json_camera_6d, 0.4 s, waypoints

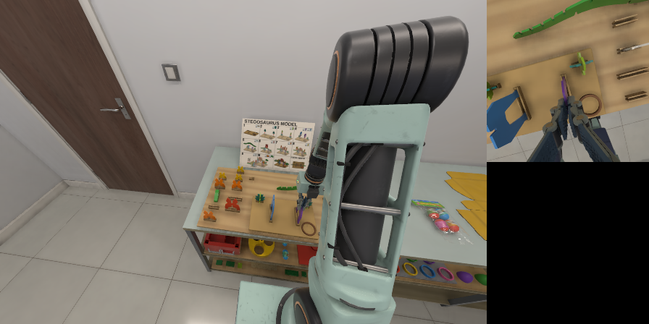R 250 188 695, 1 73 68, 99 9 -11, 3. Base. Camera 735, 0 -73 -68
{"arm": {"position": [0.250, 0.188, 0.695], "rotation": [0.142, -0.677, 0.722, 0.990, 0.089, -0.111], "gripper": 0.003}, "base": [0.000, 0.000, 0.000]}

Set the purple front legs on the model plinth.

{"arm": {"position": [0.250, 0.188, 0.695], "rotation": [0.143, -0.677, 0.722, 0.990, 0.088, -0.113], "gripper": 0.019}, "base": [0.000, 0.000, 0.000]}
